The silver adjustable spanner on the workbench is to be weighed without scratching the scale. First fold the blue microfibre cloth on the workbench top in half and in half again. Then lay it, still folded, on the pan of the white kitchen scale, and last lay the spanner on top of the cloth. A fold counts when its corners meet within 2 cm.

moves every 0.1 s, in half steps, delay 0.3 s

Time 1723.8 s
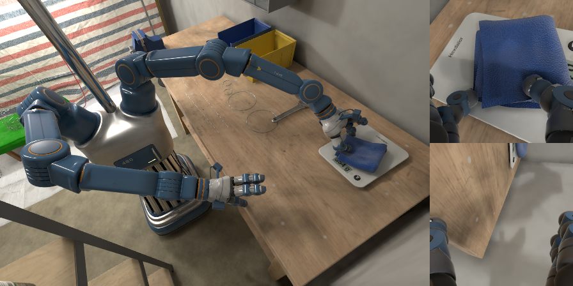C553 R504638306595532496532405499114t500429616i515571617m485570617e380595318 L590647353562564455438506422071t500535616i515421612m485461617e486590400

hold
hold
hold
hold
hold
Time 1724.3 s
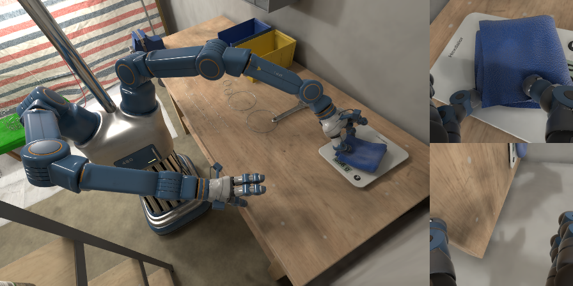C553 R504638306595532496532405499114t500429616i515571617m485570617e380595318 L590647353562564455438506422069t500535616i515421612m485465617e486590400

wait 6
L500502500500498500500
L499502502500496500500
L499502502502496501500
L499502502503496499500
L498502499501496498500
L497502501500496500500
L499502502502496501500
hold
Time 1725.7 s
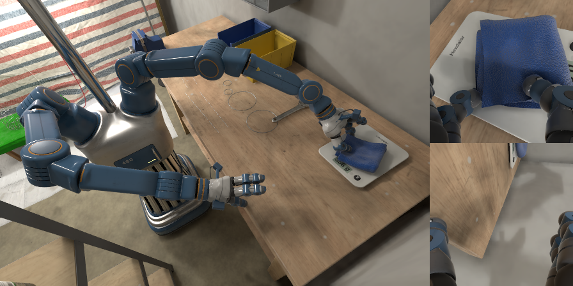C553 R504638306595532496532405499114t500429616i515571617m485570617e380595318 L590647353564564458440507420069t500535616i515421612m485465617e485589399

L500502500501496498500
hold
hold
hold
Lm500503500
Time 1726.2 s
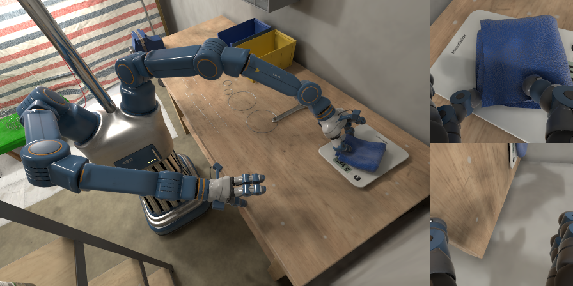C553 R504638306595532496532405499114t500429616i515571617m485570617e380595318 L590647353565564460443507418069t500535616i515421612m485465617e485588398

hold
hold
hold
hold
hold
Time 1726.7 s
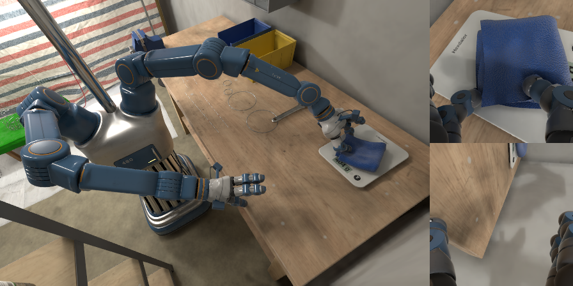C553 R504638306595532496532405499114t500429616i515571617m485570617e380595318 L590647353566564460443507418068t500535616i515421612m485467617e485588398

hold
hold
hold
hold
hold
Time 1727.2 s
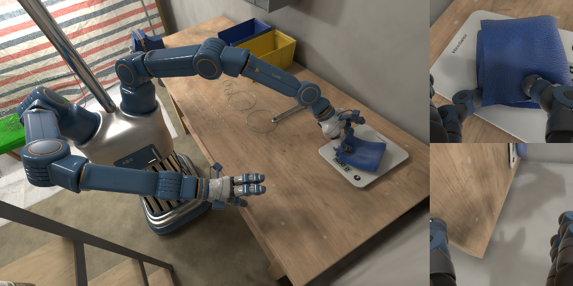C553 R504638306595532496532405499114t500429616i515571617m485570617e380595318 L590647353566564460443507418068t500535616i515421612m485468617e485588398

hold
hold
hold
L499502502496502503500
L499500502490504506500
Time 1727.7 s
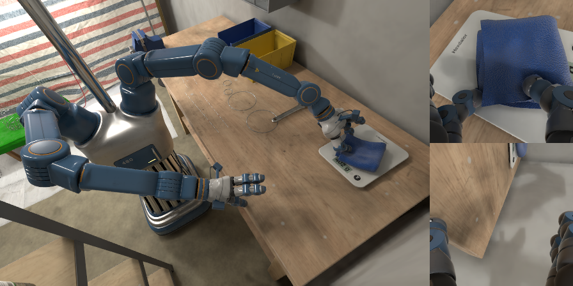C553 R504638306595532496532405499114t500429616i515571617m485570617e380595318 L590647353566564460443507418068t500535616i515421612m485468617e485588398

L500498504485506508500
L500496504483508507500m499501500
L500494504485508508500
L500494504486506506500
hold
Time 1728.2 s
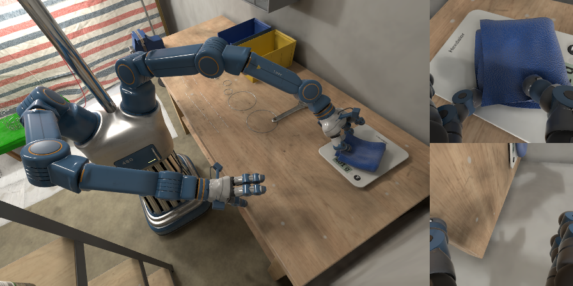C553 R504638306595532496532405499114t500429616i515571617m485570617e380595318 L590647353561563453440498420067t500535616i515421612m486468617e487589403

L500498500497502501500
L500498500
hold
hold
hold
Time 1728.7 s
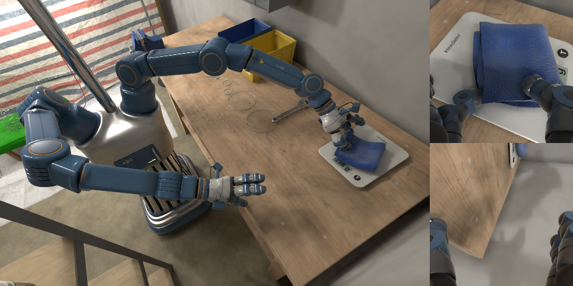C553 R504638306595532496532405499114t500429616i515571617m485570617e380595318 L590646354557561445437489423067t500535616i515421612m485468617e488591406

hold
hold
hold
L499500502496502500500
L498500504492506498500
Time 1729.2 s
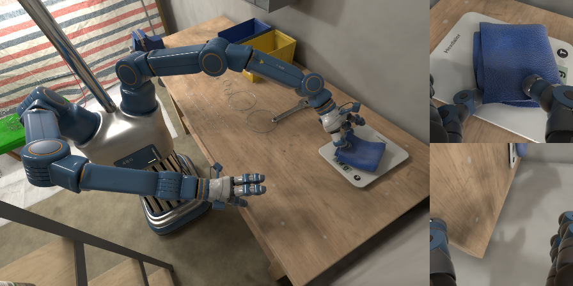C553 R504638306595532496532405499114t500429616i515571617m485570617e380595318 L590646354557561445437489423067t500535616i515421612m485469617e488591406

L497498505488512496500
L495498504488516493500
L493500505490518488500
L493502505495522484500
L494502503502522483500
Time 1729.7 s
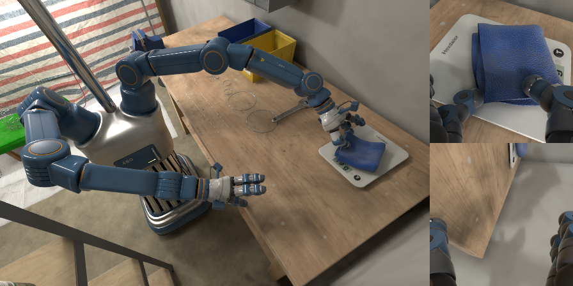C553 R504638306595532496532405499114t500429616i515571617m485570617e380595318 L589646354555556438432486428067t500535616i515421612m485469617e489593411

L495506502510518485500
L496506500520510488500e501498507
L496506498527504492500
L499506497526500493500
L499506497523500494500
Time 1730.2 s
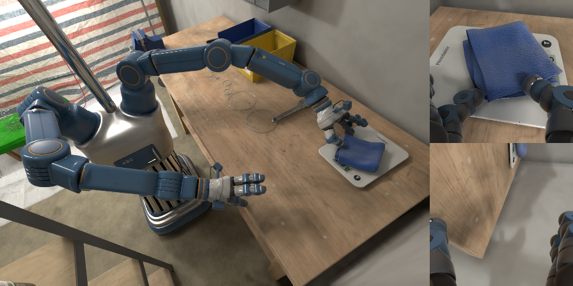C553 R504638306595532496532405499114t500429616i515571617m485570617e380595318 L588647355550551430420498441067t500535616i515421612m486469617e490595416

L498504499520500497500
L498504499514500499500
hold
hold
hold
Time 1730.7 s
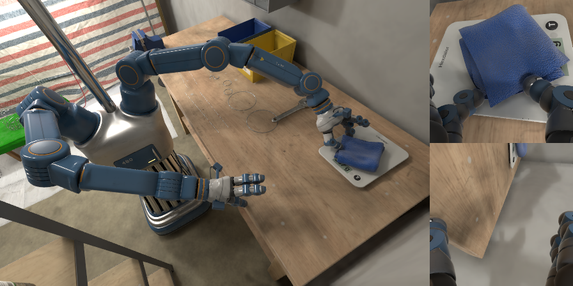C553 R504638306595532496532405499114t500429616i515571617m485570617e380595318 L587648354553562442419515443067t500534616i515421612m485469617e489592410

hold
hold
hold
hold
hold
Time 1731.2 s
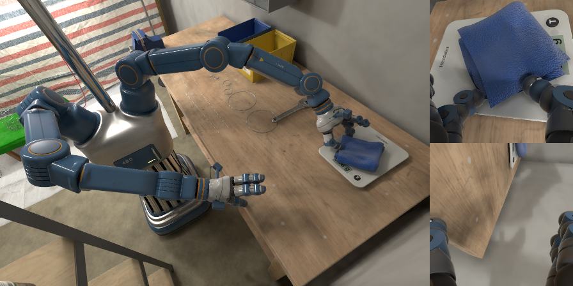C553 R504638306595532496532405499114t500429616i515571617m485570617e380595318 L587648354553563443419516443067t500534616i515421612m485469617e489591410

Lt500506500
hold
hold
hold
hold
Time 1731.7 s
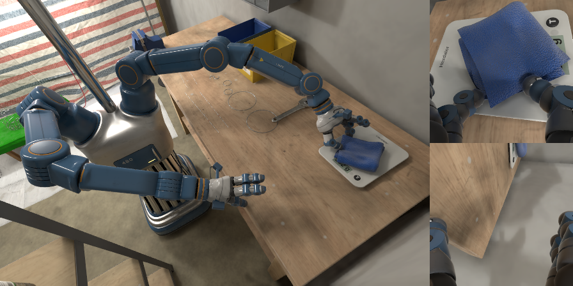C553 R504638306595532496532405499114t500429616i515571617m485570617e380595318 L587648354553563443419516443068t500535615i515421612m485469617e489591410

hold
hold
hold
hold
Lt500507501
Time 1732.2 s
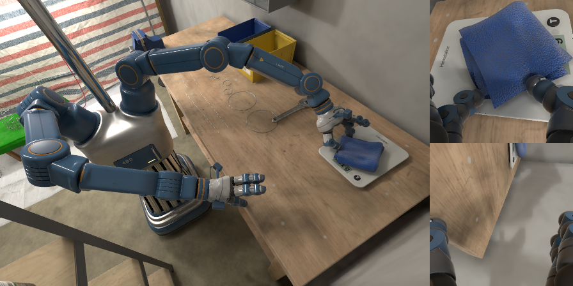C553 R504638306595532496532405499114t500429616i515571617m485570617e380595318 L587648355553563443419516443070t500538615i515421612m485469617e489591410

hold
hold
hold
hold
hold
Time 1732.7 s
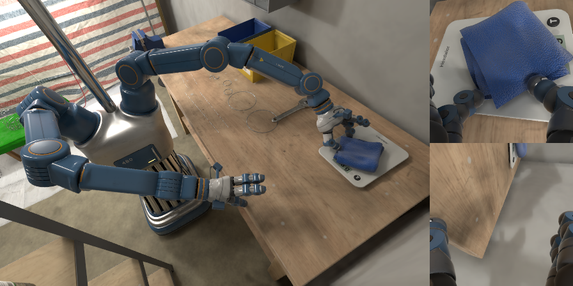C553 R504638306595532496532405499114t500429616i515571617m485570617e380595318 L588648355553563443419516443073t500541616i515421612m485469617e489591410

hold
hold
hold
L498500499
L498494499
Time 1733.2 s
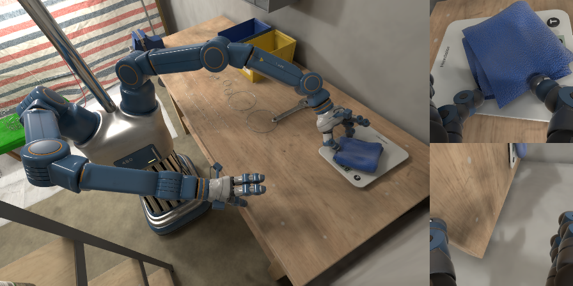C553 R504638306595532496532405499114t500429616i515571617m485570617e380595318 L588648355553563443419516443074t500542616i515421612m485469617e489591410

L498488499
L497484501
L495476506
L493470510
L492468511
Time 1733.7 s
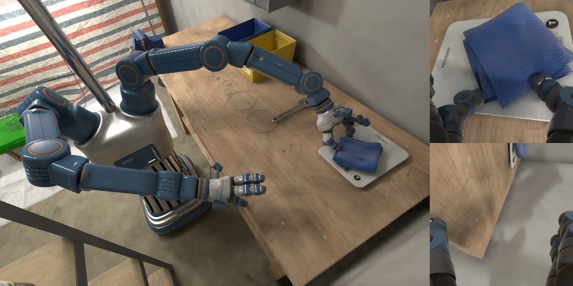C553 R504638306595532496532405499114t500429616i515571617m485570617e380595318 L587646355553563443419516443077t500544616i515421612m485469617e489589410

L491474509
L495486506
hold
L500498500
hold
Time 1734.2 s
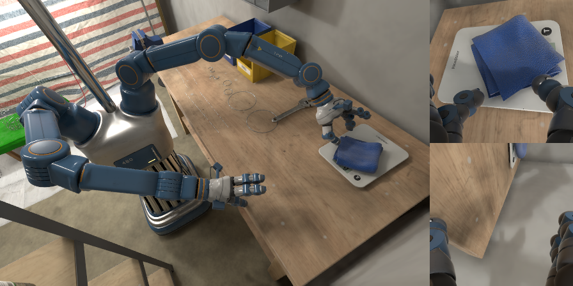C553 R504638306595532496532405499114t500429616i515571617m485570617e380595318 L585640357553563443419516443077t500545616i515421612m485469617e487582413

hold
L500502500
L503508499
L504510497
L504510497
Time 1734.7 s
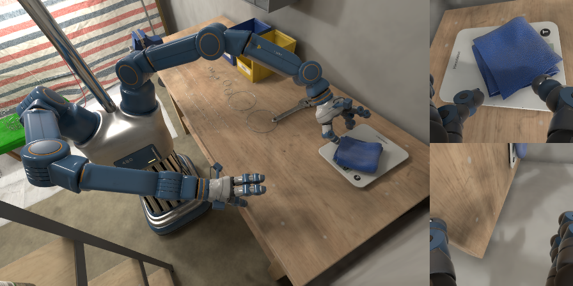C553 R504638306595532496532405499114t500429616i515571617m485570617e380595318 L585640357553563443419516443077t500545616i515421612m485469617e487582413

L505510496
L503510495
L502508496
L504506497
L499496502
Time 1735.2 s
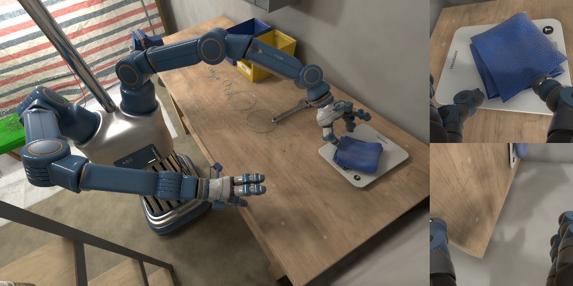C553 R504638306595532496532405499114t500429616i515571617m485570617e380595318 L586643355552563443419516443077t500545616i515421612m485469617e488586411

L495484506
L493474510
L491474509
L494482508
hold
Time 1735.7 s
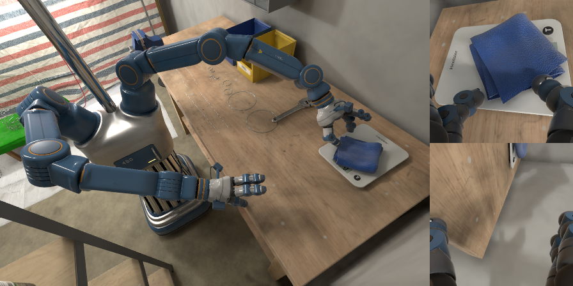C553 R504638306595532496532405499114t500429616i515571617m485570617e380595318 L586641356553563443419516443077t500545616i515421612m485469617e488583412

hold
hold
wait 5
L483488507497498501500t500497499i500513505m500503500
L467478515496496503500t500491499i500519505m500504500
L468476517490490506500t500488500i500521505
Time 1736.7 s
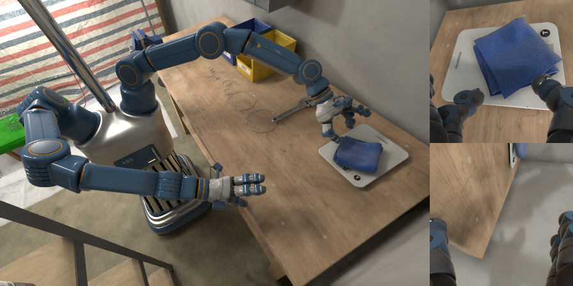C553 R504638306595532496532405499114t500429616i515571617m485570617e380595318 L585638357553563443419516443077t500545616i515421612m485469617e487581413

L477484513483482511500t500488500i500516502m500504500
L486492509479478514500t500488500i500513500
L492496507479476514500t500495500i500512500
L493494505479476514500t500495500i500512500
L495496504478476516500i500512500
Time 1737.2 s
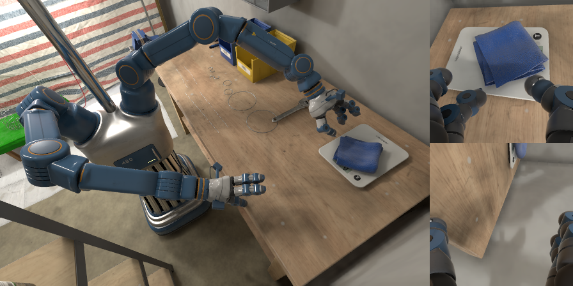C553 R504638306595532496532405499114t500429616i515571617m485570617e380595318 L579634360555561442425505434054t500534616i515442617m485473617e484570420

L495496504478478516500i500512500
L494496503476478515500i500512500
L493496505477476513500i500512500
L493496505479476514500i500512500
L495494504478476516500i500512500
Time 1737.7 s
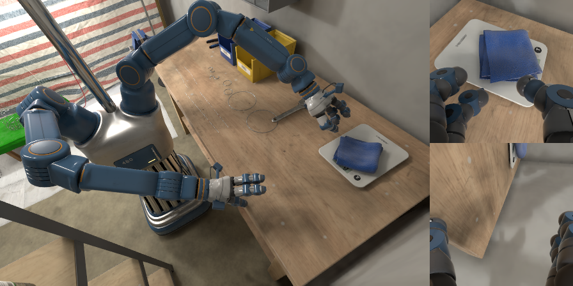C553 R504638306595532496532405499114t500429616i515571617m485570617e380595318 L577633361559557443442480421039t500528616i515458617m485474617e483568424

L495494504478476516500t500496499i500501500m500503500
L494496503479476514500t500499500i500502500m500500501
L495496506477476513500i500501500m501500500
L495496506476478515500t500501500i500505500m500499500
L495496506478478516500e502510526
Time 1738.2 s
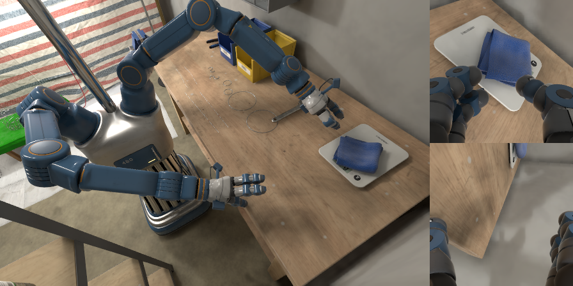C553 R504638306595532496532405499114t500429616i515571617m485570617e380595318 L576632362565554446466457416031t500526616i515470618m485475617e483567429

L494494503479476514500t500501500i500503500e501510523
L494496503477476513500
L495496504477476513500
L495496506479476514500
L494494503478478516500
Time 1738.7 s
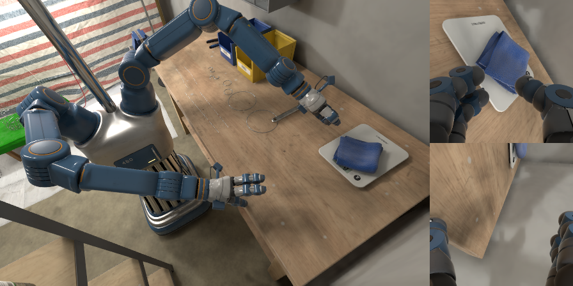C553 R504638306595532496532405499114t500429616i515571617m485570617e380595318 L574631363569552450492437423030t500527616i515474618m485474617e484572438

L494494503476478515500
L494496503477476513500
L495496504479476514500
L494496503478476516500
L494496503478476516500
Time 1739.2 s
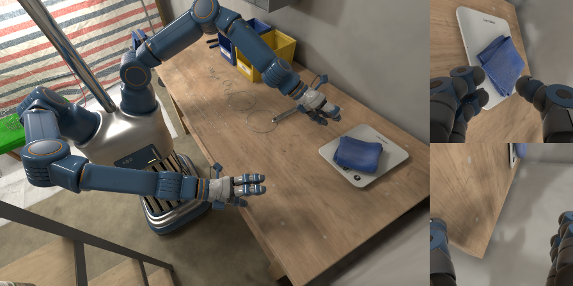C553 R504638306595532496532405499114t500429616i515571617m485570617e380595318 L573630364573551455517422439030t500527616i515474618m485474617e484575443

L495496504477478513500
L497496505477478513500
L498498504476478515500
L497500501475480514500e504518509
L501500503473480513500
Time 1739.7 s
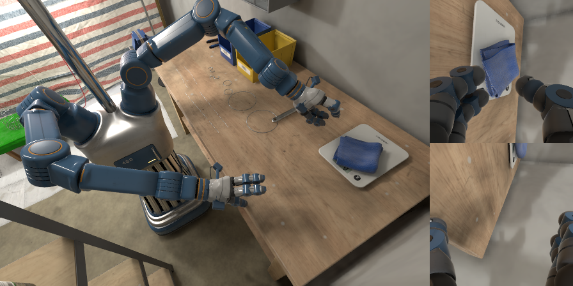C553 R504638306595532496532405499114t500429616i515571617m485570617e380595318 L572629366575553460539416463030t500527616i515474618m485474617e484577445

L503502504473480513500
L504502502473482513500
L504502500471482512500
L506504501472482510500e505534512
L506504501472484510500
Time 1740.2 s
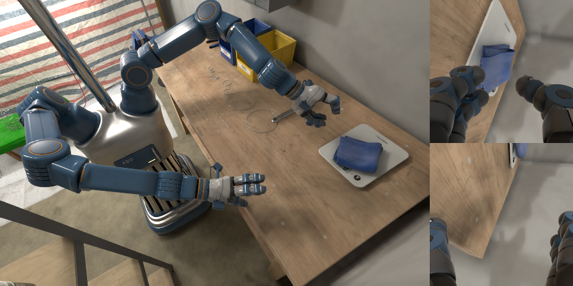C553 R504638306595532496532405499114t500429616i515571617m485570617e380595318 L572629366576553462555417493030t500527616i515474618m485474617e485582447

L506504501471484512500
L507502499469484511500
L506504501470482509500
L506504501472482510500
L506504501471484512500
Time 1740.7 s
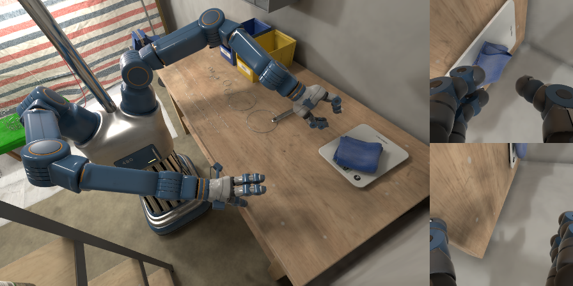C553 R504638306595532496532405499114t500429616i515571617m485570617e380595318 L573631366576551460562426524030t500527616i515474618m485474617e487590449

L506504501471484512500e504542505
L504504500470484509500
L506506501470484509500
L507506499471484512500
L507502499471482512500
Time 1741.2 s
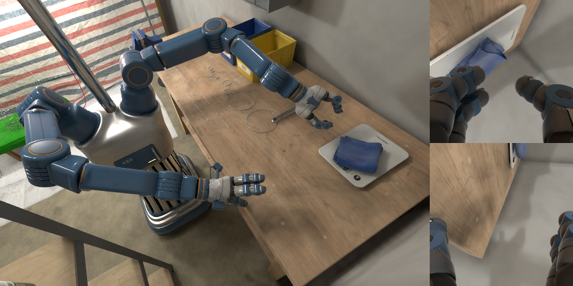C553 R504638306595532496532405499114t500429616i515571617m485570617e380595318 L575632366578548459563443553030t500527616i515474618m485474617e487600451

L504502500472482510500
L504504500472484510500
L507504499470484509500
L507506499469482511500
L504508500471484512500
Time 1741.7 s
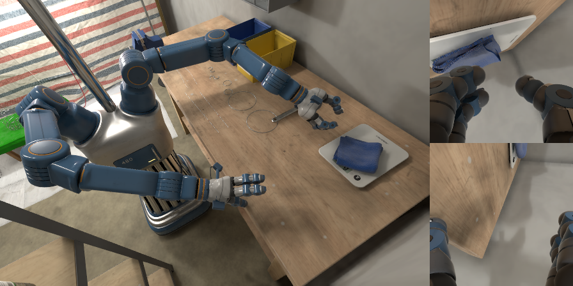C553 R504638306595532496532405499114t500429616i515571617m485570617e380595318 L577633366579545459557467575030t500527616i515474618m485474617e488609451

L504510500472484510500
L504522500478488507500
L504534500486492506500e495544493
L502538501492494503500
L499532502
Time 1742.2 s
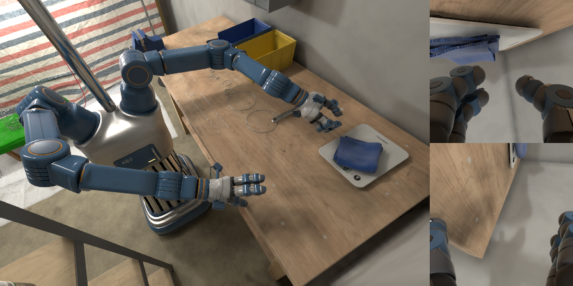C553 R504638306595532496532405499114t500429616i515571617m485570617e380595318 L579636366581542459546495588030t500527616i515474618m485474617e487618449

L499518502
hold
hold
hold
L504500502500508500500
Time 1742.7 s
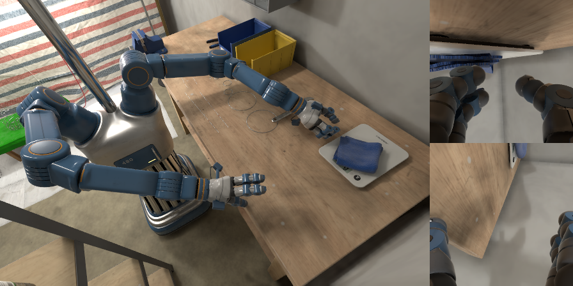C553 R504638306595532496532405499114t500429616i515571617m485570617e380595318 L579644366582541460544500590030t500527616i515474618m485474617e486624448

L509500505500518500500
L513500509502524501500
L515500510502528501500
L515500510500528500500e507456504
L514500512500524500500e505470498
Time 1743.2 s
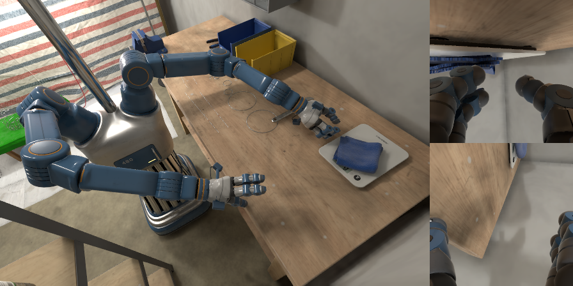C553 R504638306595532496532405499114t500429616i515571617m485570617e380595318 L580644366578541453551500586030t500527616i515474618m485474617e486620450

L513500509500520500500e503480495
L514498507498520499500e504502488
L516496508498524499500e501532480
L514498507500524500500e502544471
L509500505500520500500
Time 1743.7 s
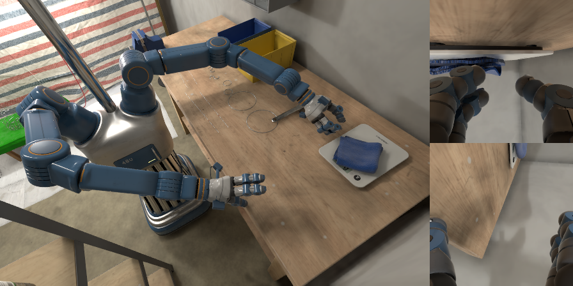C553 R504638306595532496532405499114t500429616i515571617m485570617e380595318 L585644369566542437569500572030t500527616i515474618m485474617e488613449

L504502502501514498500
hold
L499500502500502500500
hold
hold
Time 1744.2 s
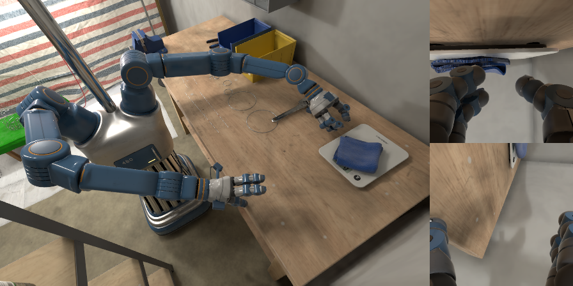C553 R504638306595532496532405499114t500429616i515571617m485570617e380595318 L588644371554541427580500560030t500527616i515474618m485474617e488620443

L500476500
L498454499501500498500
L491448500511502492500
L485458499521506486500
L483474498525508482500
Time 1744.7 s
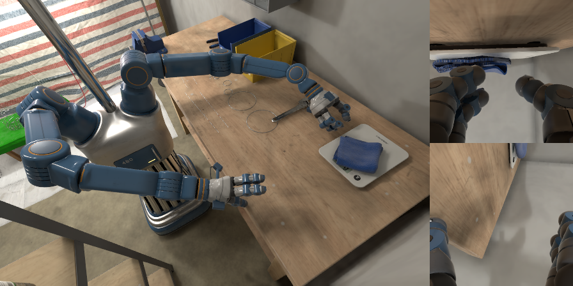C553 R504638306595532496532405499114t500429616i515571617m485570617e380595318 L588641371554541427581500559030t500527616i515474618m485474617e488617444

L481488497528510481500
L481492497529510479500
L481492497529508479500
L480494499528508481500e495468513
L481494497528510481500
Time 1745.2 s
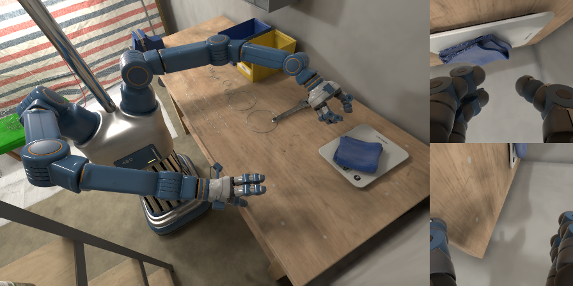C553 R504638306595532496532405499114t500429616i515571617m485570617e380595318 L584633370556548433582476551030t500527616i515474618m485474617e488607449

L481494497528510481500
L481492497529508479500
L480494499529508479500
L481494497528510481500
L481494497530510482500
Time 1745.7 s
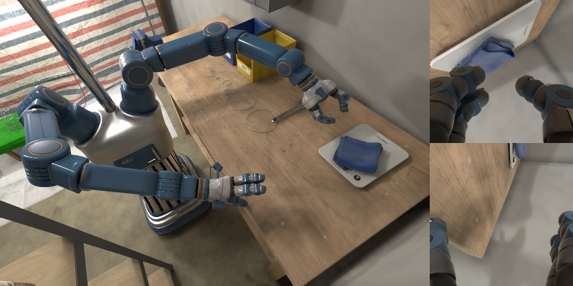C553 R504638306595532496532405499114t500429616i515571617m485570617e380595318 L579632369561554441578448534030t500527616i515474618m485474617e487596452

L481494497530508482500e495470497
L481494497529508479500
L481494497529508479500
L481494497528510481500
L481494497528510481500
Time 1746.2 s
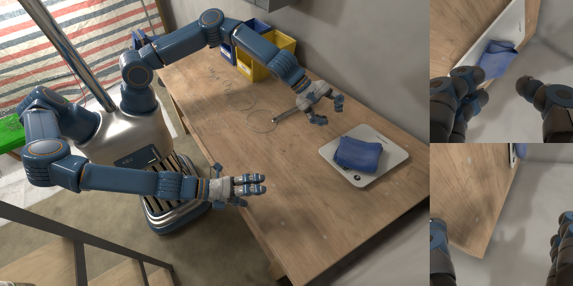C553 R504638306595532496532405499114t500429616i515571617m485570617e380595318 L574630368567556452568428510030t500527616i515474618m485474617e486587451

L481494497527508483500
L484494496525506484500
L488496498518506487500e498494499
L491498500512504490500
hold
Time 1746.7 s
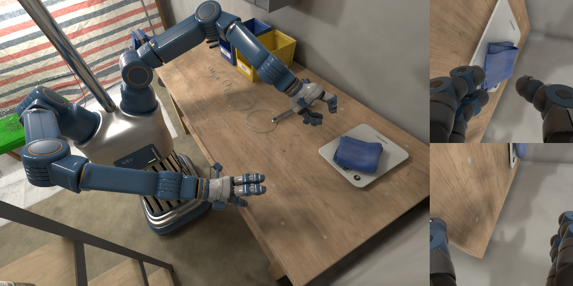C553 R504638306595532496532405499114t500429616i515571617m485570617e380595318 L569629367573555461554417484030t500527616i515474618m485474617e484580449

hold
hold
Lt500508500i500493500m500493500
Li500489503
Li500489502m500493500
